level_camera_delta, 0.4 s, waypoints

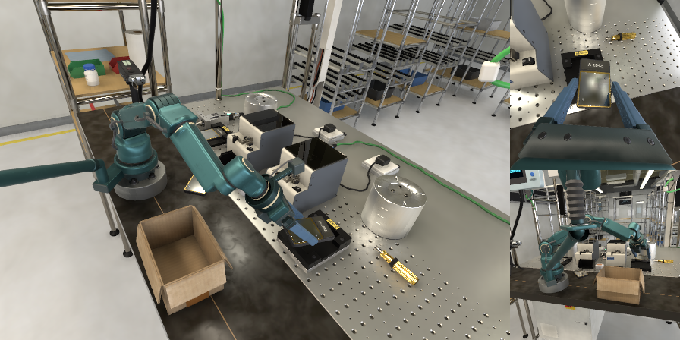R 147 480 443, 65 74 17, 28 -3 -96, 66. Camera 578, 5 60 80, 100 -8 0

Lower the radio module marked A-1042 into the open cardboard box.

R429464468497555505490
